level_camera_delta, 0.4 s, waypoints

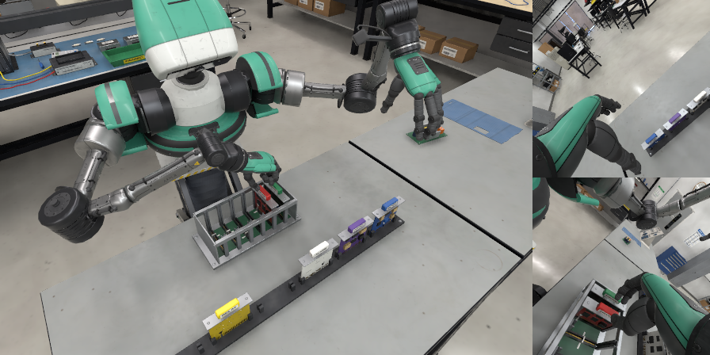R -21 616 646, 14 99 5, 83 -14 53, 25, tips 15 27 124, 24 66 126, 6 66 126, -10 40 65, -22 39 58. L 293 408 620, 0 100 0, -43 0 90, 96, tips 15 12 123, 21 -106 124, 4 -106 125, -13 -107 122, -28 -104 102. Camera 773, -2 68 74, 100 2 0

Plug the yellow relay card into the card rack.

R495485480501511502499t500500500i499500500m500500500r500500501l500500501 L500500500
